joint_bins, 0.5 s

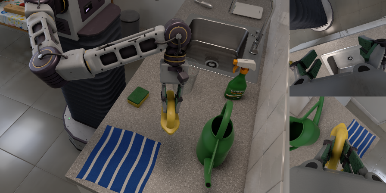R joints 81 50 -63 83 58 -111 -89, 670 -421 1164, 14 -35 -93, -93 -37 0, 25. L joints 89 81 -68 140 -74 104 -120, 349 281 1160, 0 1 -100, 0 100 1, 112. Torso joints 406. Camera 779 -889 1750, -26 60 -76, 91 41 1

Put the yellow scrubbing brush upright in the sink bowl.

157 117 92 162 160 138 132 0 129 128 126 128 128 128 128 255 128
